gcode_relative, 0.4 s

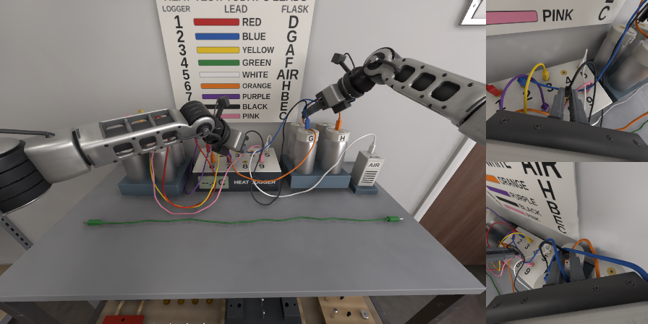R 694 -234 1024, 59 48 -65, 63 -77 0, 11. L 635 -21 933, 61 -46 -64, -60 -80 0, 11. Base. Head -3 31. Camera 128 -4 1192, 85 -4 -52, -4 -100 0

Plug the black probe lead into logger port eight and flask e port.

T1 G91 G1 X0.0 Y0.0 Z0.0 A0.0 B0.0 C0.0 S0.0
T2 G91 G1 X0.0 Y0.0 Z0.0 A0.0 B0.0 C0.0 S0.0
